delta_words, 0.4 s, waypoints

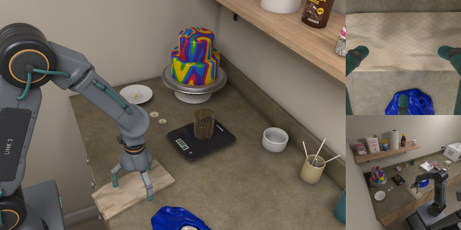R -101 790 653, 0 100 1, 100 0 9, 119, tips 0 -68 147, 59 34 146, -59 34 147. Camera 844, 1 62 78, 100 -1 0

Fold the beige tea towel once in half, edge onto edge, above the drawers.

R left 2 down 2 near 3 tipaway 0 open 1t500500500i500500500m500500500
